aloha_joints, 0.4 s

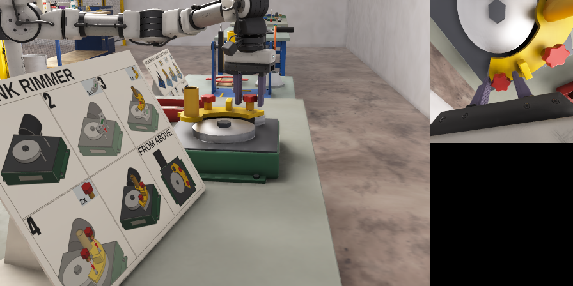R joints -20 86 75 65 -79 -102 -118, 869 -132 117, 1 1 -100, -96 28 0, 46. Torso joints 662. Base. Camera 929 -1251 369, -12 94 -31, 99 13 -1
[-0.341, 1.494, 1.310, 1.142, -1.380, -1.776, -2.058, 0.42, 0.662, 0.000, 0.000, 0.000]

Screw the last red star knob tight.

[-0.341, 1.481, 1.292, 1.147, -1.359, -1.785, -2.498, 0.05, 0.663, 0.000, 0.000, 0.000]
